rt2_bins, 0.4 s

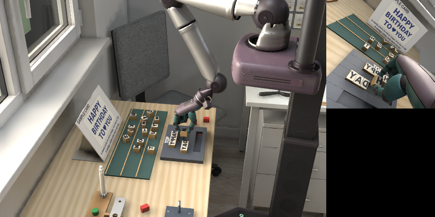R 329 11 67, 0 0 -100, 99 15 0, 11, tips 15 30 124, 15 66 125, 6 45 63, -10 42 56, -22 42 51. Base. Camera 11 1352 986, 25 -82 -51, -96 -29 0

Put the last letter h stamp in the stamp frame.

0 127 127 111 128 128 128 255 128 128 128 128 128 128 128 128 128 128 128 128 128 128 128 128 128 128
